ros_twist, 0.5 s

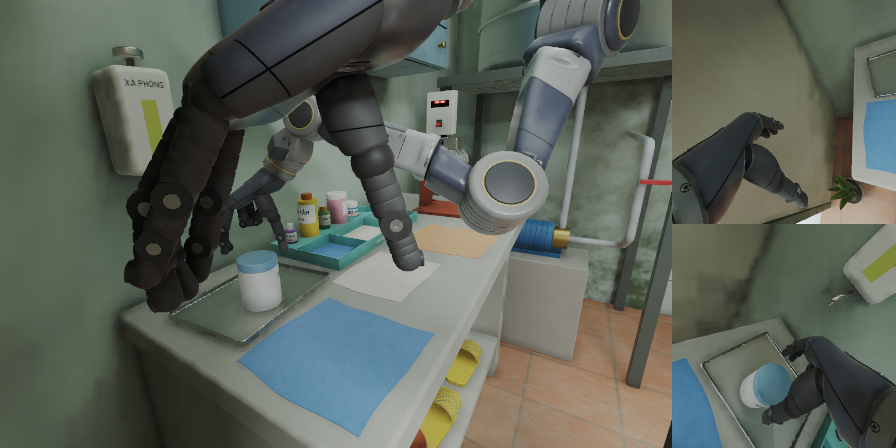R 609 -239 119, 0 0 -100, 99 -16 0, 89, tips 15 -5 125, 24 99 126, 6 98 125, -10 40 66, -21 39 59. L 501 143 244, 0 0 -100, -100 0 0, 96, tips 15 12 123, 21 -106 124, 4 -106 125, -13 -107 122, -28 -104 102. Base. Camera 488 307 312, -4 -96 -29, -100 6 -5

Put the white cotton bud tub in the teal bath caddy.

right_twist: {linear: {x: 0.002, y: -0.004, z: -0.017}, angular: {x: 0.00, y: 0.00, z: 0.00}}
right_gripper: {position: 0.089}
right_thumb: {thumb_x: 0.000, thumb_y: 0.000, thumb_z: 0.000}
right_index: {index_x: 0.000, index_y: 0.000, index_z: 0.000}
right_middle: {middle_x: 0.000, middle_y: 0.000, middle_z: 0.000}
right_ring: {ring_x: 0.000, ring_y: 0.000, ring_z: 0.000}
right_little: {little_x: 0.000, little_y: 0.000, little_z: 0.000}
left_twist: {linear: {x: 0.000, y: 0.000, z: 0.000}, angular: {x: 0.00, y: 0.00, z: 0.00}}
left_gripper: {position: 0.096}
left_thumb: {thumb_x: 0.000, thumb_y: 0.000, thumb_z: 0.000}
left_index: {index_x: 0.000, index_y: 0.000, index_z: 0.000}
left_middle: {middle_x: 0.000, middle_y: 0.000, middle_z: 0.000}
left_ring: {ring_x: 0.000, ring_y: 0.000, ring_z: 0.000}
left_little: {little_x: 0.000, little_y: 0.000, little_z: 0.000}
cmd_vel: {linear: {x: 0.000, y: 0.000}, angular: {z: 0.000}}
